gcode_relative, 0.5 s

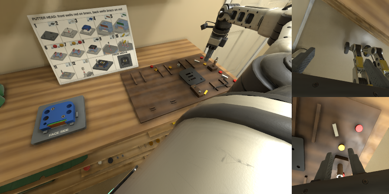R 281 -704 61, 0 1 -100, 15 -99 -1, 34. L 310 342 224, 0 0 -100, -7 -100 0, 110. Base. Head -44 51. Camera 95 -53 433, 46 -43 -78, -69 -72 0

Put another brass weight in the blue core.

T1 G91 G1 X-0.4 Y-2.7 Z-5.7 A-0.3 B0.1 C0.0 S29.1
